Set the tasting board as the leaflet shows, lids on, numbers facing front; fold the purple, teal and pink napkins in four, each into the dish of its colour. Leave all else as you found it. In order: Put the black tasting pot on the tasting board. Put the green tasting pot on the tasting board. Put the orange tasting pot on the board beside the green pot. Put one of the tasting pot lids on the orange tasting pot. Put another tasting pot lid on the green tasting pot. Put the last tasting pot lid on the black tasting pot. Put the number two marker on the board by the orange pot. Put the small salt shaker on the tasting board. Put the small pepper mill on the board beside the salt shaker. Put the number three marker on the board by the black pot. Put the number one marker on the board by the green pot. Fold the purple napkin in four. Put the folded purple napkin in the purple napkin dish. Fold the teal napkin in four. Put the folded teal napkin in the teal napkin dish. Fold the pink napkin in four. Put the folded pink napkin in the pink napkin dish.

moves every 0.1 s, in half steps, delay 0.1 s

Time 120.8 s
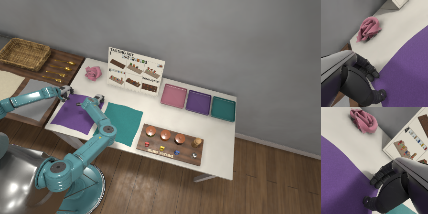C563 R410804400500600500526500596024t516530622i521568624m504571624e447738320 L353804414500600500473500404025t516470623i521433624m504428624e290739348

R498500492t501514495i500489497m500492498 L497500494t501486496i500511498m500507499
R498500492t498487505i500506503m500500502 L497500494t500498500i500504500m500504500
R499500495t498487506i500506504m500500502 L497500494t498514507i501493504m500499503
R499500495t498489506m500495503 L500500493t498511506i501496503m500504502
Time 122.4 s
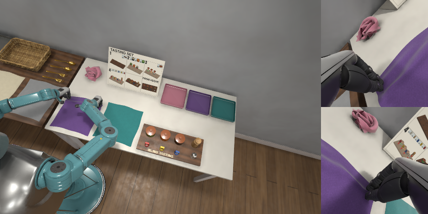C563 R410804397500600500526500596000t515538626i521553626m504552627e449738318 L352804411500600500473500404000t515459626i522452625m504448626e286740347

Rt503528489i498483493m501491495 Lt503474490i497514494m501507495
Rt503533486i498481491m501489495 Lt504467486i497518491m501509494
Rt503533486m501490495
hold
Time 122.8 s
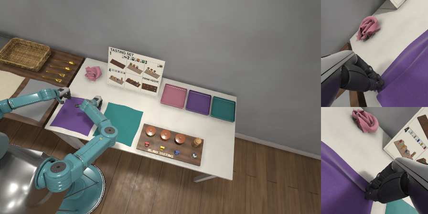C563 R409804397500600500526500596000t515538626i522550626m505550626e449738318 L352804411500600500473500404000t513453624i523453625m504450625e286740347

Ri498481491
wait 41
R502500497 L500498500
R502494497 L498490499
R501486498 L498482499
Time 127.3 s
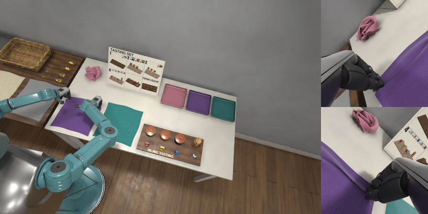C563 R409804397500600500526500597000t514538626i521550626m505550626e449738318 L352804410500600500473500404000t513452624i522453625m504450625e286740347

R499480497 L499480497
R499480497 L501480498
R501484498 L501484498
R500490500 L500490500
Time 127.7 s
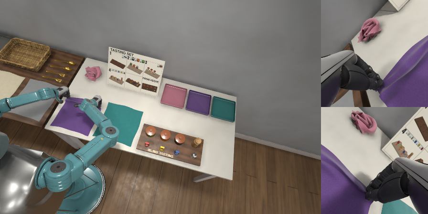C563 R410800396500600500526500596000t514538626i521550626m505550626e451737318 L352800410500600500473500404000t513452624i522453625m504450625e285739347

hold
hold
hold
hold
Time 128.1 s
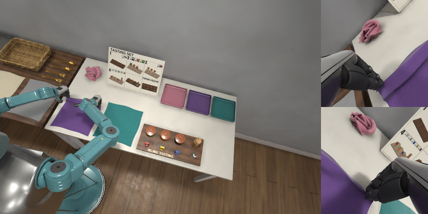C563 R410799396500600500526500596000t514538626i521550626m505550626e451737318 L352799410500600500473500404000t513452624i522453625m504450625e284739347

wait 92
R499494495 L499494495
R495486488 L496484486e485492503
R493472477 L493470473e474488501
R490462466 L490460462e466488499
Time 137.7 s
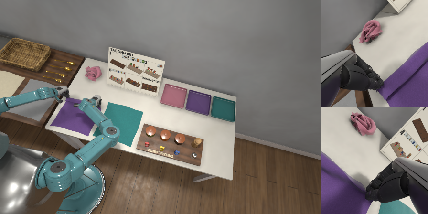C563 R409798395500600500526500596000t514538626i521550626m505550626e452737317 L352798409500600500474500404000t513452624i522453625m504450625e283738347

R488456458 L488454453e463488496
R488458453 L487452448
R486460450 L486454445
R483466446 L485462440
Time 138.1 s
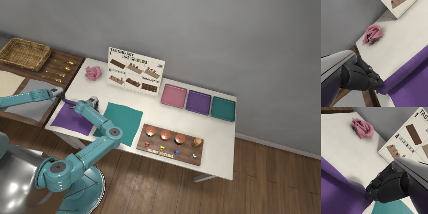C563 R407789386500600500526500596000t514538626i521550626m505550626e457734315 L349788399500600500473500404000t513452624i522453625m504450625e275736346

R482476443e515496490 L483472434
R482486440e513500489 L482482432
R483500439e509508485 L482496432
R482514436e506516482 L482512432
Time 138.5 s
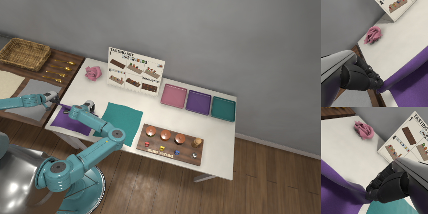C563 R403784374500600500526500596000t514538626i521550626m505550626e460734312 L346782386501600500473500404000t513452624i522453625m504450625e268735344

R483524439e501520482 L484526433
R482532443e500522481 L486534438
R485536447e497524482 L485542442
R486538450e497526482 L486546445
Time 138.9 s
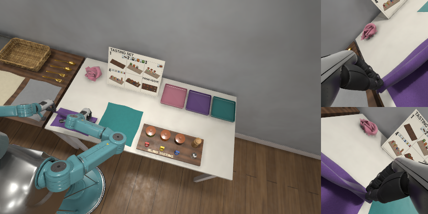C563 R400788362500600500526500596000t514538626i521550626m505550626e461738308 L343786372500600500474500404000t513452624i522453625m504450625e262738339

R485540454e494524483 L487548448
R487536460 L488544453
R492526470 L493532465
R495518481 L494522478
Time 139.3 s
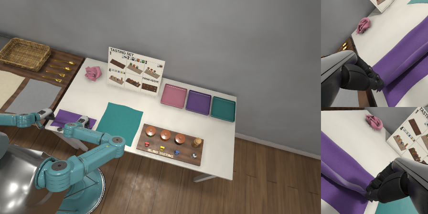C563 R397796352500600500526500596000t514538626i521550626m505550626e460743305 L340795361500600500474500404000t513452624i522453625m504450625e259743333

R498510492 L498510492
hold
L500500500
hold
hold
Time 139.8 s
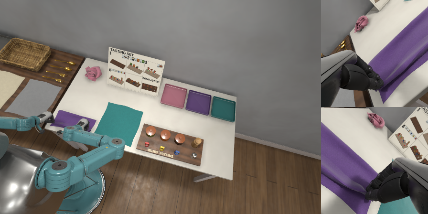C563 R396798349500600500526500596000t514538626i521550626m505550626e460744303 L339798358500600500473500404000t513452624i522453625m504450625e259744331

hold
hold
hold
hold
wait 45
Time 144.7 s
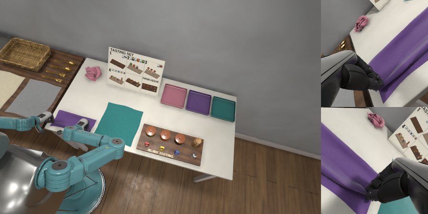C563 R396798349500600500526500596000t515538626i521550626m505550625e460744303 L339798358500600500473500404000t513452624i522453625m504450625e259744331

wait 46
R500494500 L498494503
R501490498 L494490506
R503488499 L493488508
R503488499 L494490506
L498494503
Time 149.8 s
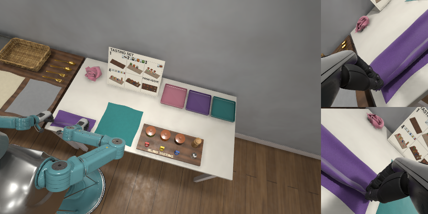C563 R397797349500600500526500596000t515538626i521550626m505550625e460744303 L338797359500600500473500404000t513452624i522453625m504450625e258743331

L499498502
hold
hold
hold
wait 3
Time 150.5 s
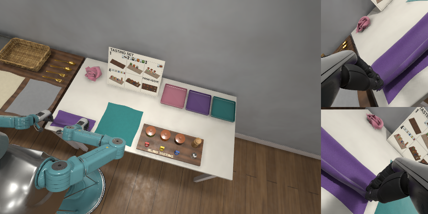C563 R397796349500600500526500596000t515538626i521550626m505550625e461744303 L338796360500600500474500404000t513452624i522453625m504450625e257743332

hold
hold
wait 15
R499506497 L499506497
R498510492 L498510492t505475488m501508495
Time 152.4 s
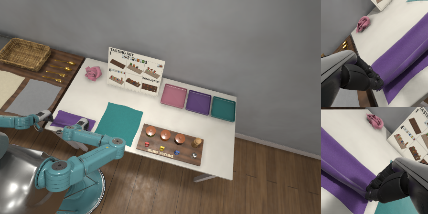C563 R397796349500600500526500596000t515538626i521550626m505550625e461744303 L338796360500600500473500404000t513452624i522453625m504450625e258743332

R496512486t503523491i499487495m499496497 L496512486t504484493i498509495m501503497
R494510483t501513496i500495498m499499499 L494510483t503494497i499504498m501503498e495502497
R494508475t501499499i500508501m499508500 L493508477t503508501i500493501m500496500e494502494
R492506470t501503499i500505501m500503501 L491504472t503507501i500498500m500501500e492504490
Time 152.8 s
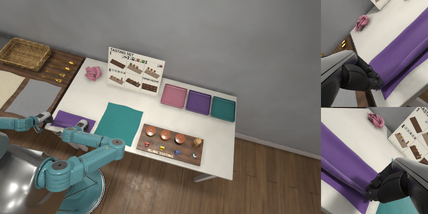C563 R396798347500600500526500596000t515538626i522550626m504550625e460745302 L337798357500600500473500404000t513451623i522451625m504448625e257744330

R491498469t501498498i499509499m500509500 L492498467t503512501i500493500m500495500e493504489
R491492469t501491498i500514498m500510500 L492492467t503513501i501489500m500489501e492502490
R492478474t500484499i499518498m500515500 L494478475t502517501i500487501m500482502e495496497
R496468484t500482500i500517499m500516500 L496468486t500519500i499484500m500482500
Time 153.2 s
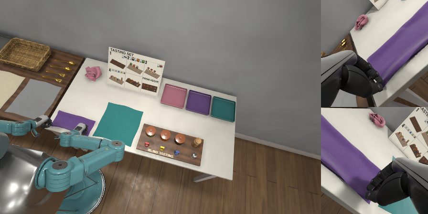C563 R394798340500600500526500596006t515537624i521557625m504558625e460747301 L336798351500600500474500404002t515461624i522444625m504444625e255744328

R499476495i500511501 L499476495i499486500
hold
Rt500498500 Lt500504500
L500500500
